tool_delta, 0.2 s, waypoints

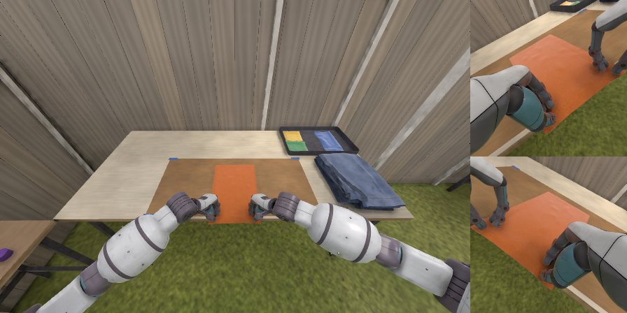R 92 723 375, -18 98 -11, -25 6 97, 11, tips 22 42 153, 30 73 154, 6 74 155. L -99 722 375, 19 98 -11, -23 -7 -97, 10, tips 22 -43 153, 30 -73 154, 5 -74 155. Base. Head 0 42. Camera 1549, 0 67 74, 100 0 0

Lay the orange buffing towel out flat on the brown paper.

R500497502500500501499t500500500i500501500m500499501 L500501501499500500501t500500500i500500500m500501500 B499500500 E500500
